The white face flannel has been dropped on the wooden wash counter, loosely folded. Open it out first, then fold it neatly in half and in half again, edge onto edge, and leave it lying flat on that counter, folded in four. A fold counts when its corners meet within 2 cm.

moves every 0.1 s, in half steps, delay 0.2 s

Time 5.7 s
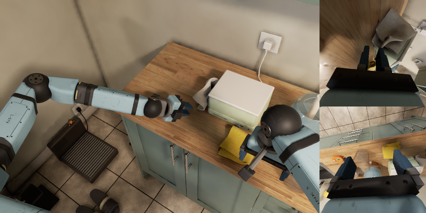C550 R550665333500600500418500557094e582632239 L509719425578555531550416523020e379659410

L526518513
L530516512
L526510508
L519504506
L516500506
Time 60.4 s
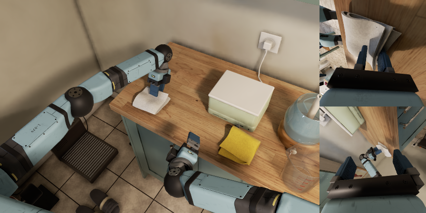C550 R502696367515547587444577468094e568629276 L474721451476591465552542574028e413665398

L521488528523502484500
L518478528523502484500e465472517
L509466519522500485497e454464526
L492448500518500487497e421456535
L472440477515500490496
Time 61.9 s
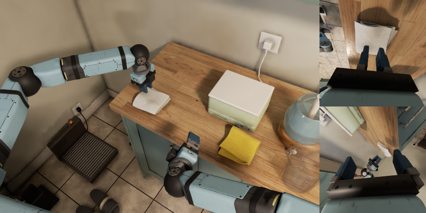C550 R502696367515547587444577468094e568630276 L464706445500600501557500582022e371651411

L469536493499500499494e470506502
L466544493
L470546494
L484538499
L497532503
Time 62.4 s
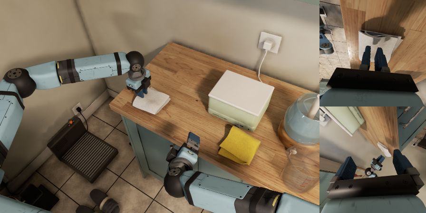C550 R502696367515547587444577468094e569630276 L458716444500600500557500582014e364654411

L503526506
L503522506
L504520504
L504520504
L503512503
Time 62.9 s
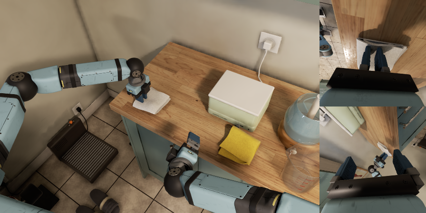C550 R502696367515547587444577468094e568630276 L458723445500600500557500582014e365658411

hold
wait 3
L500502500
L501490501
L501476501
L504468501
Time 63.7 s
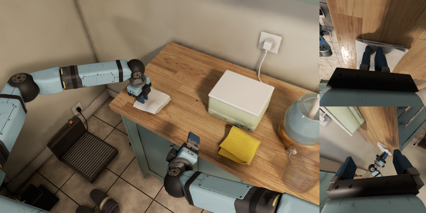C550 R502696367515547587444577468094e568630276 L458723445500600500557500582014e366658411

L506462500e504478501
L517454499e514472499
L527446498
L527452498
L520464499
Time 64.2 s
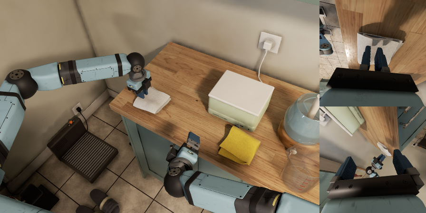C550 R502696367515547587444577468094e568629276 L461713445500600500558500582014e368652411

L511482500
hold
hold
R485506516499500499492 L503502508
R466512534497498494478 L505504515
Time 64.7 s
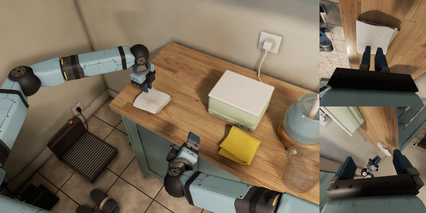C550 R502696367515547587444577468094e569629276 L465706445500600500557500582014e371651411

R448518553495498490500 L508510527
R437522565495500487485 L511514532
R433524569497498486500 L516514539500498500500
R432524570497498486486 L516514545
R432524570494498486500 L516516548e544508494
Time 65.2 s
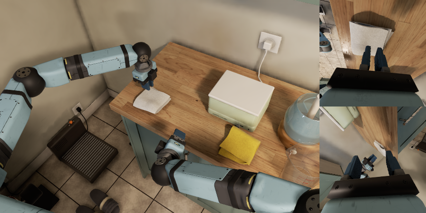C550 R489700380518549585451580465058e554631296 L467709451500600500557500582014e377653410

R430524569494498486485 L516518548e551508492
R430524569497498486500 L516518545
R432524570497498486486 L516518542
R432524570494498486500 L513520536
R432524570494498486485 L511522526
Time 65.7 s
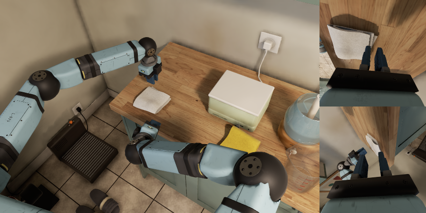C550 R470707400523549584463584461019e530635316 L471713464500600499557500582014e391657408

R433526569497498486500 L509526519
R439528569495498487500 L508528512
R451530567495500490500e422546528 L504530507
R464532562498502493500 L503528506
R472534559500504497500e445566515 L502522504
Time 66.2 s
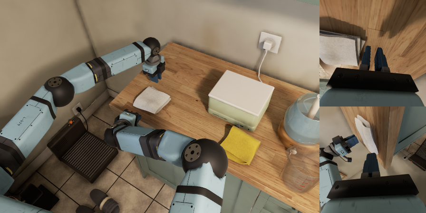C550 R451715421529551581474586456000e505644327 L474721470500600500557500582014e399662405

R478534556500504497500e465602508 L501516501e506506497
R492530544e486608501 L501516501
R507522534e496582496 L501516501
R514514526501500499500e497556494 L501514499
R515512519e498540496 L500512497
